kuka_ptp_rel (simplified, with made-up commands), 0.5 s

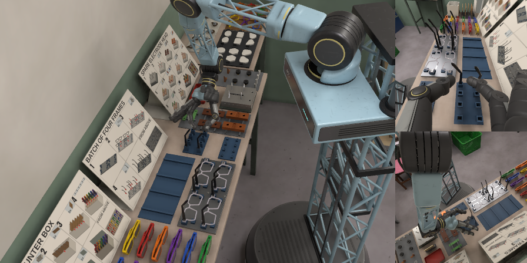R joints 35 81 -24 99 -104 -79 85, 470 -266 132, 31 76 -56, 93 -38 0, 24, tips 0 -25 176, 30 122 159, 0 23 178, -30 125 157. Torso joints 850. Camera 528 1028 1390, -2 -71 -71, -99 10 -7

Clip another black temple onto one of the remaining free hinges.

PTP_REL {A1 0.39, A2 3.87, A3 0.98, A4 -3.63, A5 1.25, A6 0.79, A7 0.09}
GRIP(24.1)
